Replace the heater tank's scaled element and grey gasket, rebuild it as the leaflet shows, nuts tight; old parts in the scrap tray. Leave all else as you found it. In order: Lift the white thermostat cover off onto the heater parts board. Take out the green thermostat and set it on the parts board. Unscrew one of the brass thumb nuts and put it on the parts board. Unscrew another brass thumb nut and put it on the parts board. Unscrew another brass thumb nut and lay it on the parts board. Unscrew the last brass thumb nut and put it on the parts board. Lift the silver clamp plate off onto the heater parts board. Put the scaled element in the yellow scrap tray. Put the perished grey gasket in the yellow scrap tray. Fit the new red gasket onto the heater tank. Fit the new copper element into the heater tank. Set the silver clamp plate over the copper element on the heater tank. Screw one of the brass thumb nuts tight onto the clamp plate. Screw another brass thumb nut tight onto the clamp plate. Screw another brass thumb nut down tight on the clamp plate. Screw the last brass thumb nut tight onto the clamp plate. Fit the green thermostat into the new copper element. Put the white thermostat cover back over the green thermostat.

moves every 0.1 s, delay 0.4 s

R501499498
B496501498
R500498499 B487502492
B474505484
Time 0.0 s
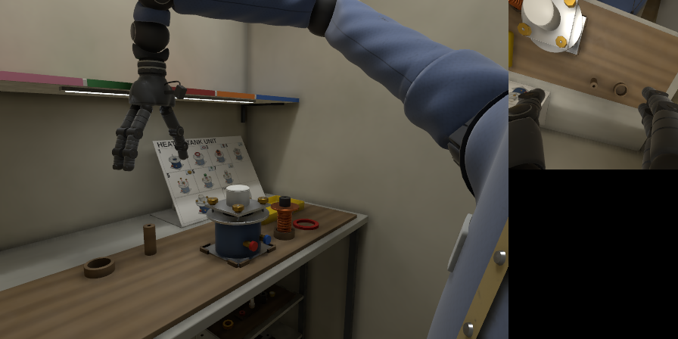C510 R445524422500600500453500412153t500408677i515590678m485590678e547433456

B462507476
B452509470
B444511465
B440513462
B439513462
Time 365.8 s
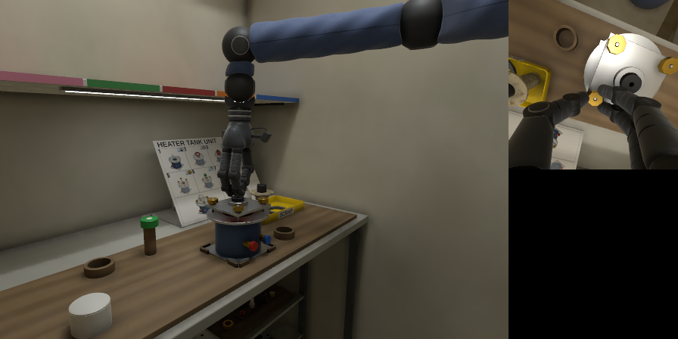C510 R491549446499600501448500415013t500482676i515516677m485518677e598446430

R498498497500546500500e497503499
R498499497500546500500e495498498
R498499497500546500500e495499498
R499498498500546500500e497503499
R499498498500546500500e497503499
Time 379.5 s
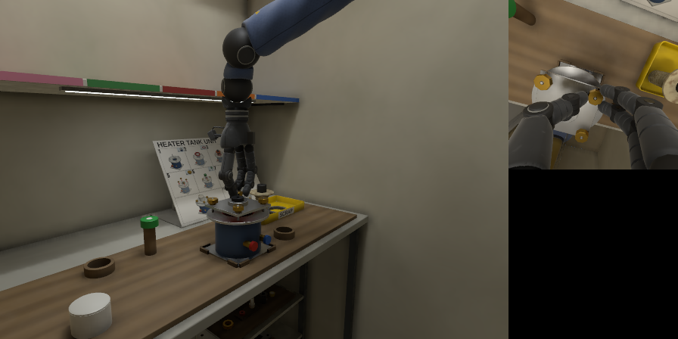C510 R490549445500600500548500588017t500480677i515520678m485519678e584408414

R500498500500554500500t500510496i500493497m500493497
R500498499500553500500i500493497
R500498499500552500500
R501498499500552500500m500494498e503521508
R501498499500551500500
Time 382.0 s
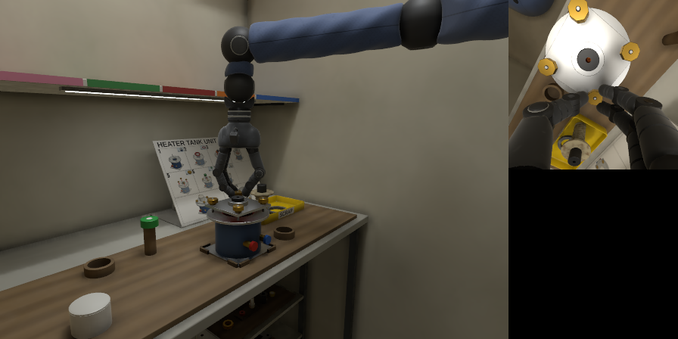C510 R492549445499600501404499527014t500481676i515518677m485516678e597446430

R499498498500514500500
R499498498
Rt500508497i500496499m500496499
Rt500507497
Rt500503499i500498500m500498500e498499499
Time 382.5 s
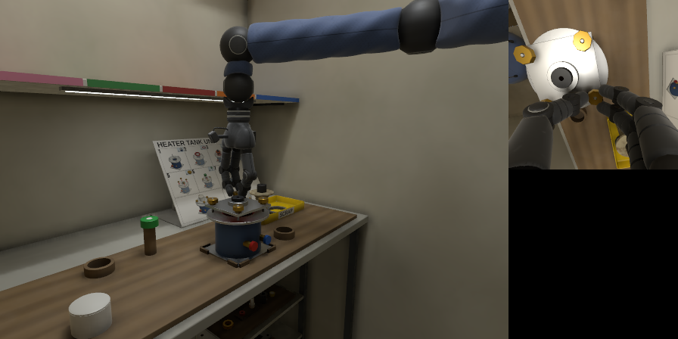C510 R491549445500600501449500586014t500481676i515518677m485517678e597449430

R499497498t500499500i500500499m500500499e497494498
R500496498500493500500t500498500i500502500m500502500e498490498
R500495499500483500500t500497500i500503500m500503500e499495499
R500496499500470501500t500496500i500504500m500504500e498495499
R500498499500459500500i500502500
R501498499501454500500m500503500
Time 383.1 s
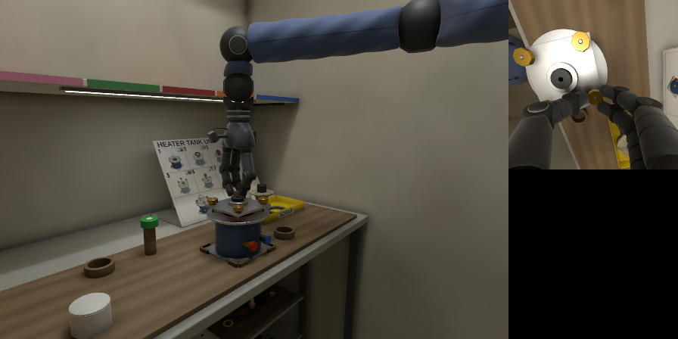C510 R491549445500600501449499586016t500480676i515519678m485517678e596447430

R500498499501453500500i500501500
R501499499500452500500t500499500m500502500e496491497
R500498499500451500500
R500497500500451500500i500501500
R500498500500452500500
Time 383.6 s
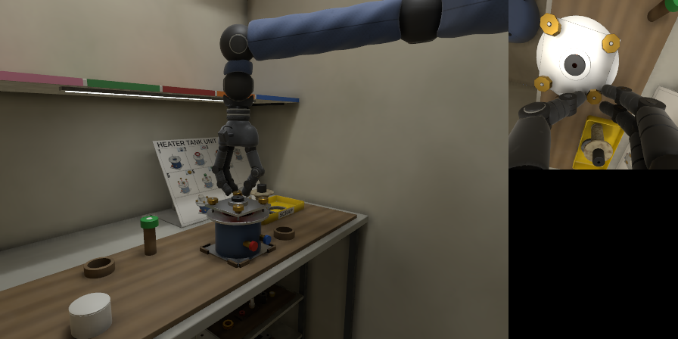C510 R491548445499600501409499542024t500476677i515522678m485522678e596443429

R499498500501453501500e494488496
R500499499501452500500
R499498499500451500500
R499498498500450500500
R499498499501450500500e493488494
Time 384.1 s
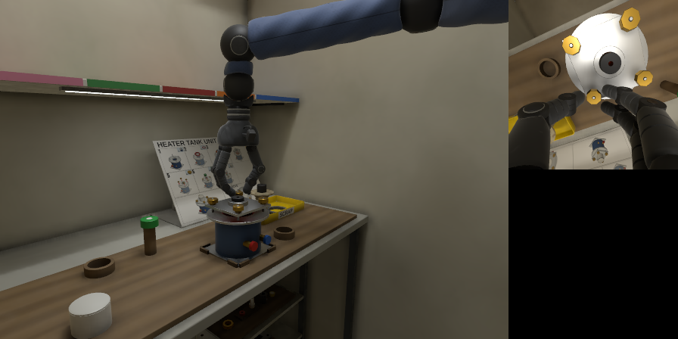C510 R491548446499600500411499454027t500475677i515524678m485524678e596437428

R499498498501450501500
R500498498500450500500e492487493
R500498498500450500500
R499497498500450500500
R500498497501449500500e490486491
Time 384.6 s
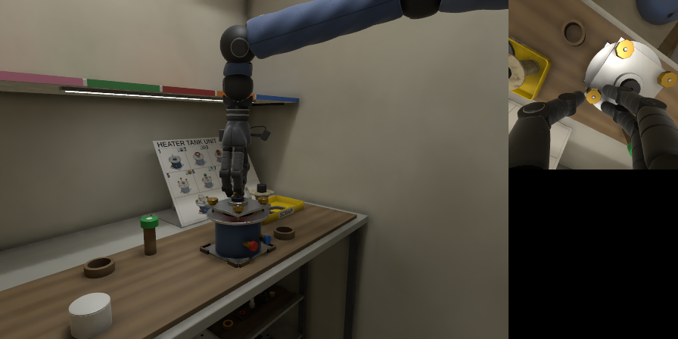C510 R490548446499600500484500401027t500475677i515524678m485524678e593429425

R500498497501448500500
R500498497500448500500e489484489
R500498498500448500500
R500498498500447501500
R501498498500448501500
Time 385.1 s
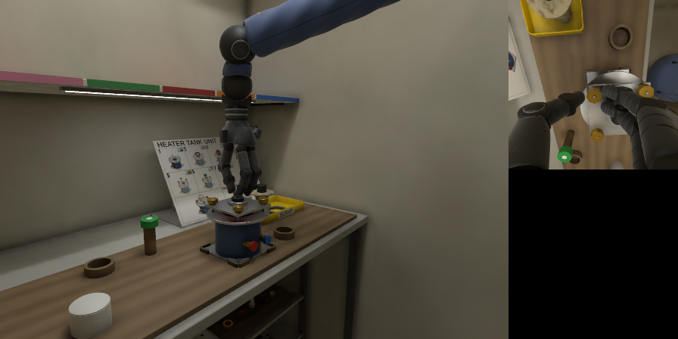C510 R490548445500600500571500430027t500475677i515524678m485524678e590420421

R501498498500449500500e488484486
R501498498501451500500
R501498498501453500500e492494493
R501500497500459500500e501509505
R501502499500468500500e504517510
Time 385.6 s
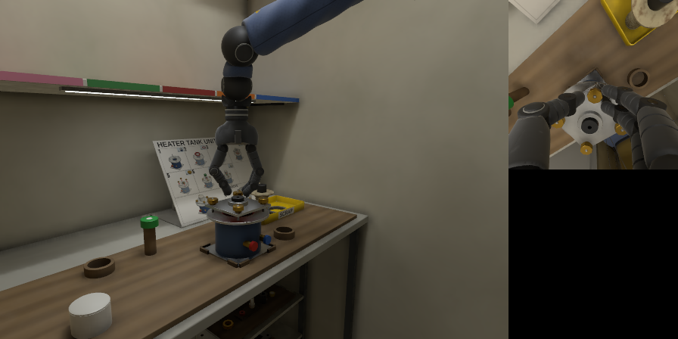C510 R490548445500600500598500522027t500475677i515524678m485524678e586410416

R501502500500482500500
hold
R499497497
hold
hold
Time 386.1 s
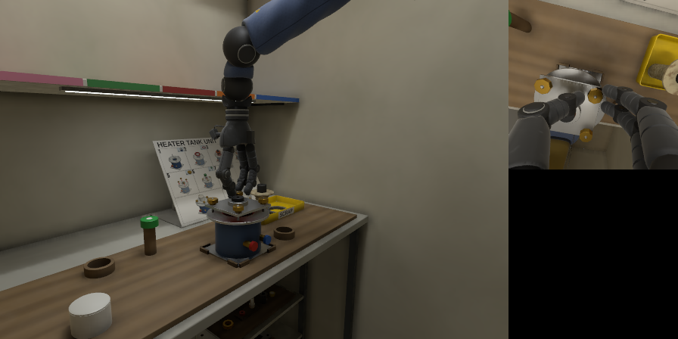C510 R491548445500600501552499585027t500475677i515524678m485524678e584407414

Rt500502500i500499500m500499500
Rt500505500i500496500m500495500
hold
Rt500505500i500496500m500495500
Rt500502500i500495500m500495500
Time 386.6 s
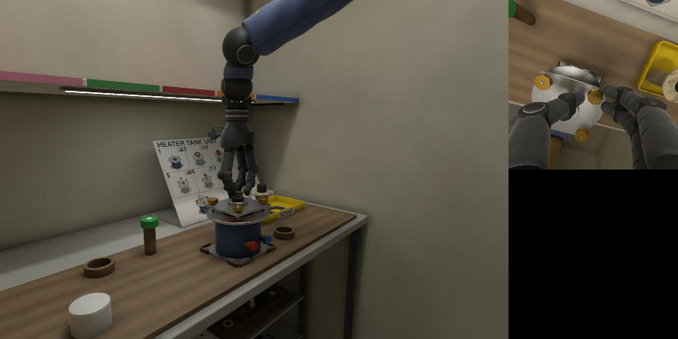C510 R490549445500600501548499588027t500475677i515524678m485524678e584408414

Rt500499500i500501500m500495500
Rt500502499i500499499m500499499
Rt500513495i500491497m500492497
Rt500521491i500485494m500487494
hold
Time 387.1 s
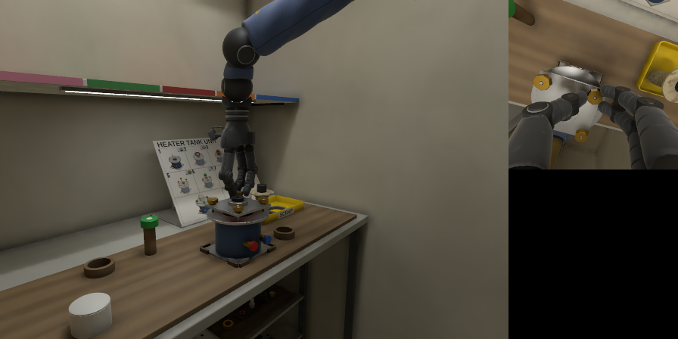C510 R491549445500600501548499588018t500479677i515520678m485518678e584408414

Ri500487495m500487495
R500498499500513501500t500517493e507521513
R499498499499531501500e517543526
R500498500499541501500t500519492i500485495m500485494e517549526
R500498499500543500500t500521490i500483494m500482493
R500498498500544499500t500524488i500482493m500481492
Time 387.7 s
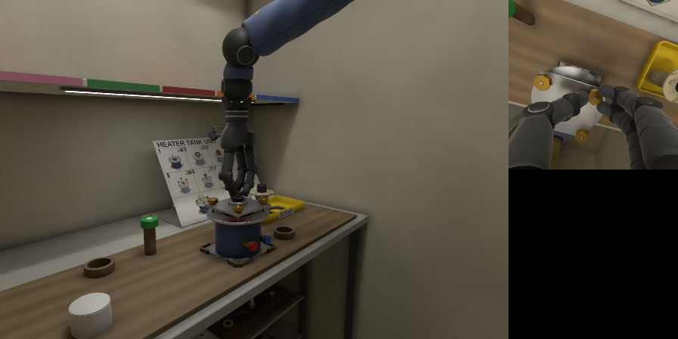C510 R490549445500600501548499588013t500482676i515518677m485517677e584408414

R500499498500544499500t500525488i500482493
R500498499500543500500
R501498499500541500500e500512503
R501498498500542500500
R501498498500542500500
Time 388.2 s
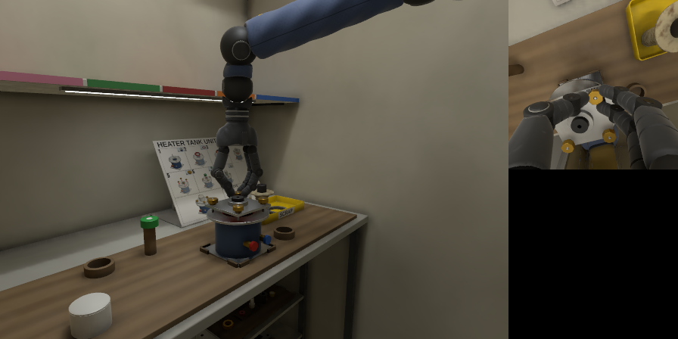C510 R490549445499600500594501535013t500482676i515518677m485516677e592425424

R501499498499543500500e500516504
R501498498499543500500
R501498498500543500500
R501498498500543500500e497511501
R501498497500544500500e495500498
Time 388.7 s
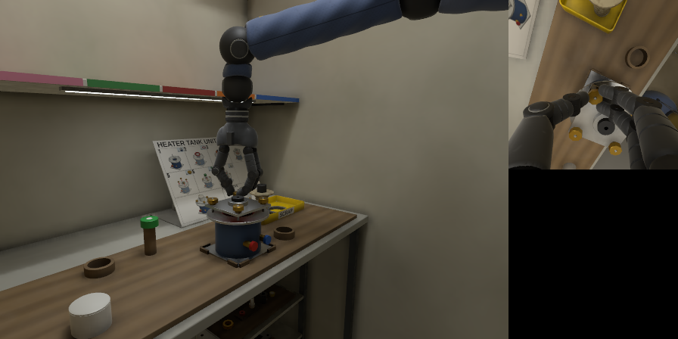C510 R490549446499600501590501457012t500482676i515517677m485516677e594431426

R501498497500543500500
R501498497499542500500e497505500
R501498497499544500500e494500498
R501498497500543499500
R500498497500542500500e496507500
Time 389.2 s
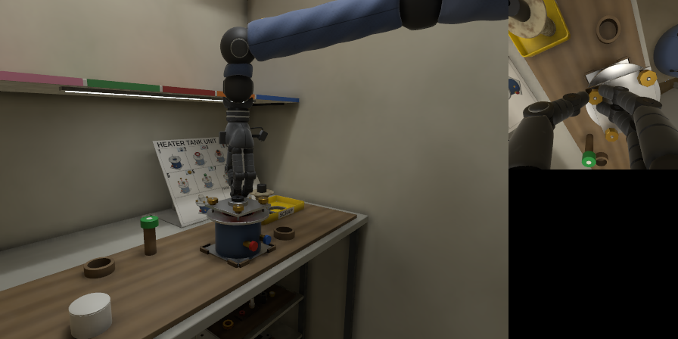C510 R490549446499600501530501405012t500482676i515517677m485516677e595435427

R500498497500543500500e498506500
R501498496500543500500e496499498
R500498497499543500500e496499498
R500498497499543500500e497505500
R500498496500543500500e496502499
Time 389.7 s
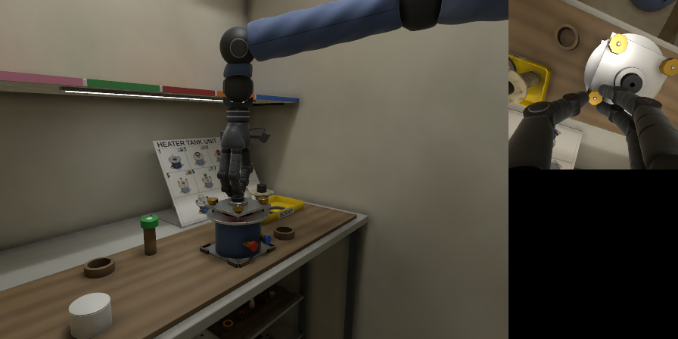C510 R491549446500600501451501413012t500482676i515517677m485516677e595436428

R499498496500543500500e497502499
R499498496500543500500e496504499
R499498497500543500500e497502499
R499498497500543500500e498505500
R499498497500543500500e497502499
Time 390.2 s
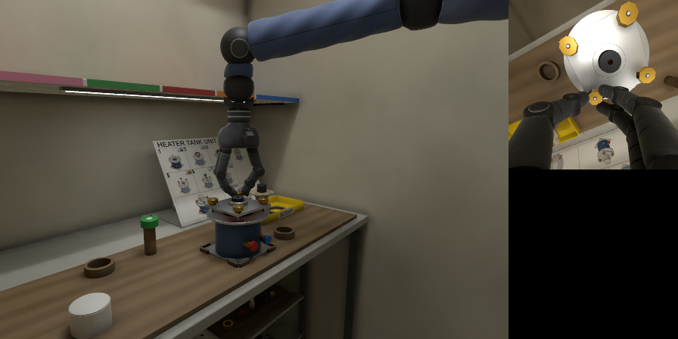C510 R491549446500600501403500476012t500482676i515517677m485516677e595435428

R499498497500544500500e496500498
R499498497500543500500
R499498498500533500500e498509501
hold
R499498498500504500500
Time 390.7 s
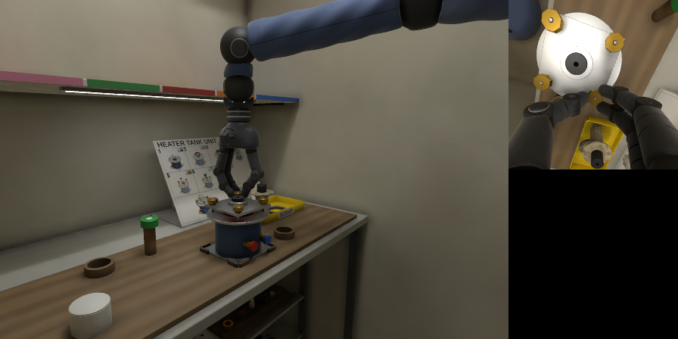C510 R492549445500600500416500554012t500482676i515517677m485516677e595435428

R500498498500500500500
hold
hold
hold
hold
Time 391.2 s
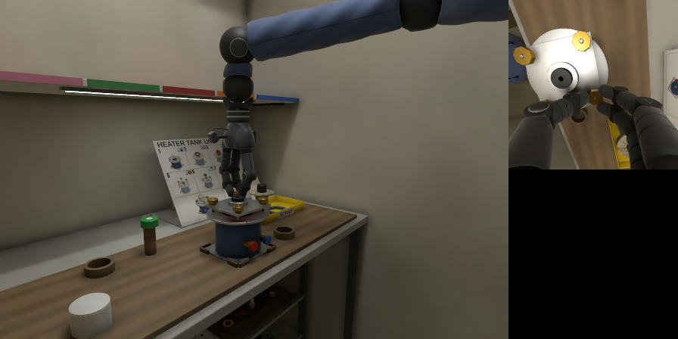C510 R491549445500600500448500586013t500482676i515517677m485517677e595436428

Rt500521490i500485494m500483493
Rt500509497i500494498m500493498
Rt500499500i500501500m500501500e497497498
Rt500498500i500502500m500502500
Rt500497500i500503500m500503500
Rt500497500i500504500m500503500
Rt500489500i500511500m500511500
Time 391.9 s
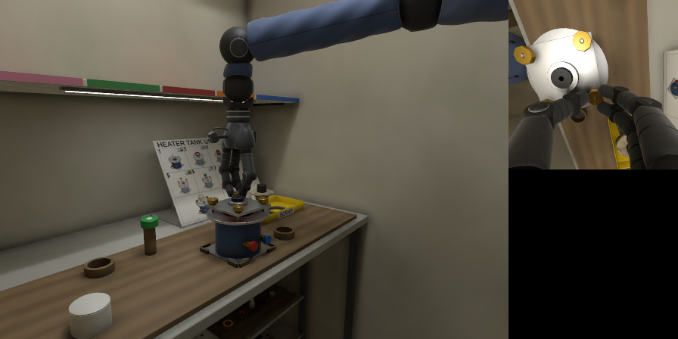C510 R491549445500600500447500585014t500482676i515518677m485517678e595436428

Rt500483500i500521500m500519500
Rt500485500i500515500m500515500
hold
Rt500495500i500501500
Rt500495501
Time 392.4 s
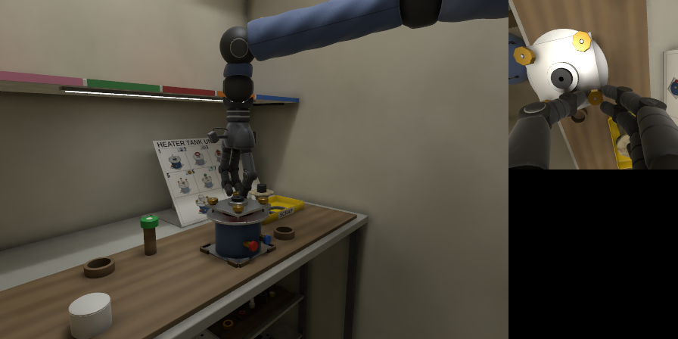C510 R491549445500600500448500585030t500474676i515526678m485525678e595435427

hold
Rt500496501e496499498
R500498498t500496501
R500491498t500495500e496493497
R499482497500499500500t500496500
R489477494502489501500t500499500
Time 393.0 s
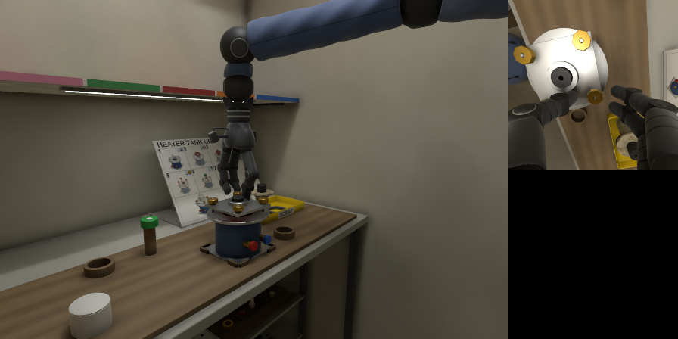C510 R491549445500600500448500585053t500463676i515538678m485537678e595435427

R477479489503475502500t500502500
R466486485504467503500e474487485
R460494483505464503500t500502500
R456496482506462503500
R457498482507463502500e468501483
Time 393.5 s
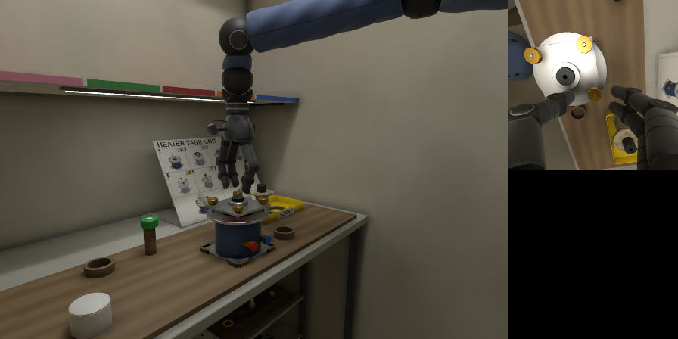C510 R490543444500600501442499582057t500458677i515537678m485538678e593429426

R457499481507463502500e467502482
R458499481508463501500e466499479
R458499481509463501500e466496476
R457500481509462501500e467496475
R462508483509464500500e469506479
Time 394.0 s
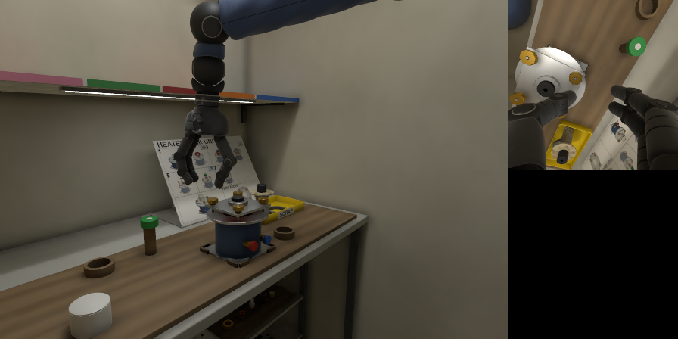C510 R468539436493599508404491527055t500461677i515537678m485538678e578423417

R467517486509466499500e473514483
R479525490508470499500e483524494
R490527495507475500500e493524502
R498522498505485501500e498518504
R501513498
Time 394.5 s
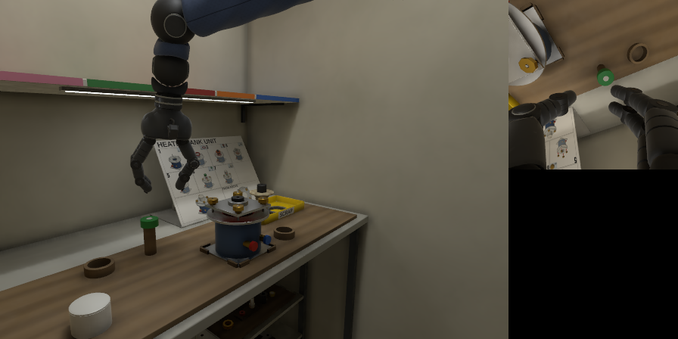C510 R445541428485598515410493457055t500461677i515537678m485538678e561421404

R501505498
hold
hold
R500499499
hold
